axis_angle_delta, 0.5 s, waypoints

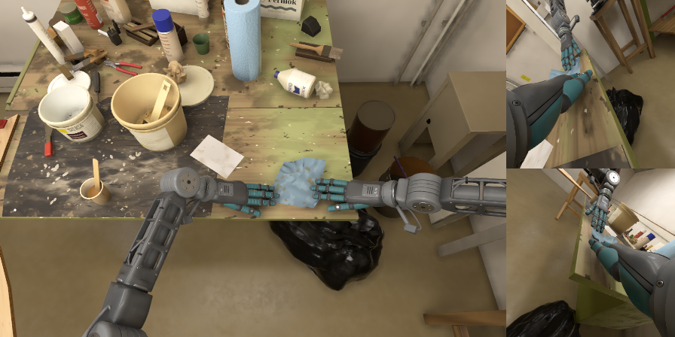R 496 0 768, 14 16 -98, 23 95 19, 30, tips 55 104 75, 27 143 97, 4 154 101, -18 145 97. L 493 303 771, 11 -11 -99, -5 99 -12, 32, tips 56 -104 74, 27 -146 95, 5 -157 97, -18 -145 98. Base. Camera 193 232 1587, 46 4 -89, 1 -100 -4

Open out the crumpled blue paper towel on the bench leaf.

right position: -0.6 -1.0 -2.0; rotation: -0.93 0.37 -0.04 6.1; gripper: 1.5; index: -0.1 -1.6 1.4; middle: 0.2 -2.2 2.0; ring: 0.0 0.0 0.0
left position: -0.2 3.2 0.0; rotation: 0.94 0.31 0.14 2.0; gripper: 2.1; thumb: 0.0 0.0 0.0; index: -0.1 0.7 0.8; middle: -0.1 1.5 1.6; ring: 0.0 0.2 0.2
base: 0.0 0.0 0.0
